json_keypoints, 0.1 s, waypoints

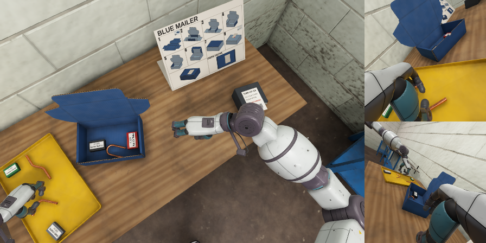R 606 -273 173, 18 30 -94, 47 81 35, 59, tips 21 18 153, 30 98 154, 6 98 154. L 642 355 60, 1 0 -100, -80 60 -1, 8, tips 24 -38 134, 26 -78 135, 9 -54 93. Base. Camera 406 -161 978, 30 -13 -94, -41 -91 0
{"right": {"points": [585.1, -308.4, 285.8, 587.7, -305.0, 159.5, 625.2, -240.8, 186.8], "thumb": [20.9, 18.3, 153.0], "index": [29.8, 97.7, 154.3], "middle": [5.6, 98.2, 154.2]}, "left": {"points": [641.1, 355.2, 180.2, 630.8, 363.5, 60.1, 652.9, 346.8, 60.2], "thumb": [24.1, -38.1, 133.6], "index": [26.2, -78.0, 135.0], "middle": [8.8, -54.5, 92.8]}, "base": [0.0, 0.0, 0.000]}

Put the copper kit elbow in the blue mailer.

{"right": {"points": [586.0, -307.7, 286.2, 588.0, -305.3, 159.9, 625.3, -240.8, 186.4], "thumb": [21.0, 18.9, 153.1], "index": [29.7, 97.9, 154.3], "middle": [5.6, 98.3, 154.2]}, "left": {"points": [638.9, 363.1, 159.4, 628.4, 371.7, 39.3, 650.9, 354.9, 39.4], "thumb": [24.1, -37.6, 133.5], "index": [26.1, -78.0, 134.9], "middle": [8.8, -54.3, 92.2]}, "base": [0.4, 0.0, 0.000]}
